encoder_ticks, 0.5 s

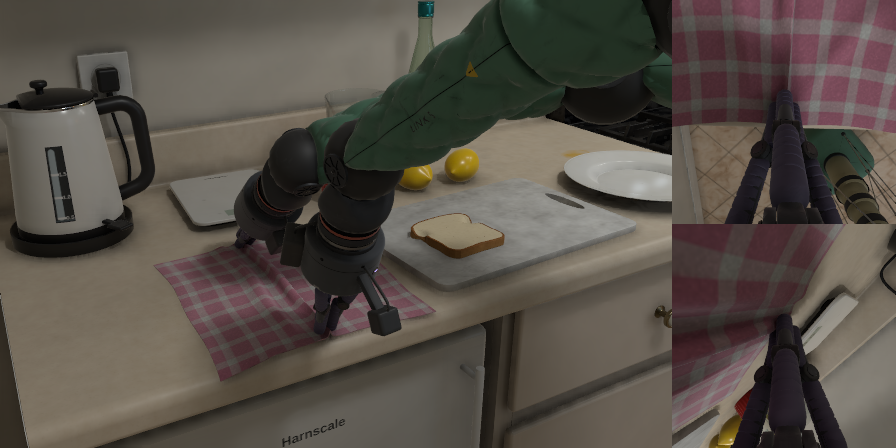R joints 4 73 8 34 -75 41 -71, 868 -324 16, 57 -47 -68, 82 44 37, 3. L joints -21 59 15 61 -17 32 17, 681 -135 15, 28 -28 -92, -29 -94 20, 3. Torso joints 277. Camera 446 543 443, 28 -88 -39, -95 -30 -2
2097,2877,2140,2435,1194,2511,1245,3,1806,2715,2220,2745,1857,2408,2237,3,277

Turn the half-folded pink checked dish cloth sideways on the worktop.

2085,2829,2139,2469,1216,2529,1223,0,1790,2678,2210,2757,1867,2452,2237,2,277
